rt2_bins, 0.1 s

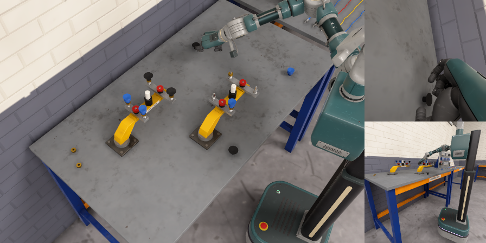R 665 -257 947, 22 -34 -91, 85 52 1, 31, tips 16 15 107, 16 78 107, 7 44 74, -10 40 66, -22 39 59. Base. Camera 151 895 2155, 29 -50 -82, -88 -48 -2

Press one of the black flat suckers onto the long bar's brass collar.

0 142 117 122 120 125 128 173 128 128 128 128 128 128 128 128 128 128 128 128 128 128 128 128 128 128
